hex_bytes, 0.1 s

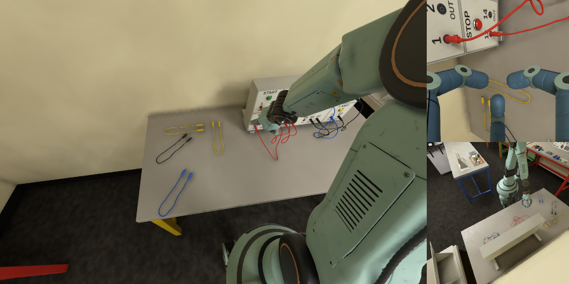R 218 521 477, 5 84 54, -40 51 -76, 24, tips 0 -20 133, 17 10 133, -17 10 132. Base. Head -9 54. Camera 762, 0 81 58, 100 0 0

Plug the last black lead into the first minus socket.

6FA8868557C282D7DAD47800800800800800800800800800800800800800800
